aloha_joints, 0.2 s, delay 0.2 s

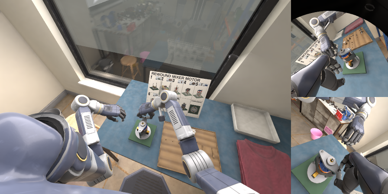R joints -28 37 -9 61 40 -84 -68, 426 145 133, 0 0 -100, -25 97 0, 4, tips 18 34 105, 18 61 108, 6 45 72, -10 41 64, -22 40 57. L joints 48 8 -2 99 52 -114 -89, 350 286 154, 10 -18 -98, -46 87 -21, 19, tips 15 -30 125, 21 -64 125, 4 -65 126, -12 -65 122, -28 -67 109. Torso joints 708. Base. Camera 105 28 764, 60 22 -77, 34 -94 0
[0.839, 0.132, -0.035, 1.733, 0.910, -1.993, -1.552, 0.20, 0.015, -0.030, 0.125, 0.021, -0.064, 0.125, 0.004, -0.065, 0.126, -0.012, -0.065, 0.122, -0.028, -0.067, 0.109, -0.483, 0.654, -0.158, 1.066, 0.697, -1.467, -1.187, 0.04, 0.018, 0.034, 0.105, 0.018, 0.061, 0.108, 0.006, 0.045, 0.072, -0.010, 0.041, 0.064, -0.022, 0.040, 0.057, 0.708, 0.000, 0.000, 0.000]

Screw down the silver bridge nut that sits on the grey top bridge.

[0.839, 0.132, -0.035, 1.733, 0.911, -1.994, -1.552, 0.20, 0.015, -0.030, 0.125, 0.021, -0.064, 0.125, 0.004, -0.064, 0.126, -0.012, -0.066, 0.122, -0.027, -0.067, 0.109, -0.483, 0.654, -0.158, 1.067, 0.698, -1.467, -1.187, 0.00, 0.007, 0.037, 0.105, 0.028, 0.056, 0.108, 0.006, 0.045, 0.071, -0.010, 0.041, 0.064, -0.021, 0.040, 0.057, 0.708, 0.000, 0.000, 0.000]
